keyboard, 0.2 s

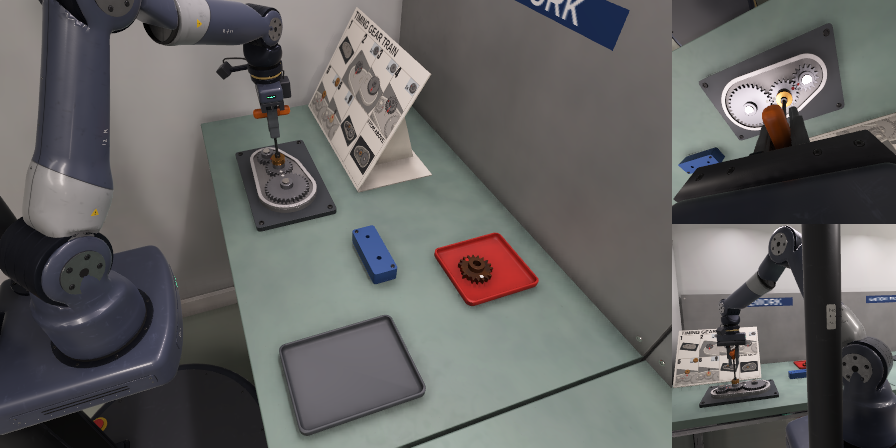R -149 528 853, 0 100 0, -25 0 97, 17. Base. Camera 664, -1 69 72, 100 2 0

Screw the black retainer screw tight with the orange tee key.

> e7 x17
